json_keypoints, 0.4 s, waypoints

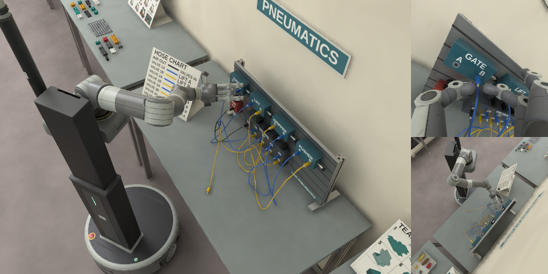R 515 -444 287, 72 -66 -23, -45 -69 57, 14, tips 0 -21 158, 30 96 175, 0 17 160, -30 97 175. Base. Camera -719 -960 1515, 57 31 -76, 46 -89 -2
{"arm": {"points": [429.1, -365.0, 314.9, 522.8, -432.3, 277.6, 507.4, -455.8, 297.2], "thumb": [0.0, -20.5, 158.2], "index": [30.3, 96.1, 175.2], "middle": [0.0, 17.1, 159.6], "ring": [-30.3, 96.7, 175.2]}, "base": [0.0, 0.0, 0.000]}

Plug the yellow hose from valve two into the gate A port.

{"arm": {"points": [409.5, -324.1, 353.2, 485.2, -397.9, 290.1, 454.9, -433.3, 319.1], "thumb": [0.0, -29.7, 158.2], "index": [30.3, 122.7, 158.4], "middle": [0.0, 28.0, 159.6], "ring": [-30.3, 121.5, 159.8]}, "base": [-0.2, 0.0, 0.000]}
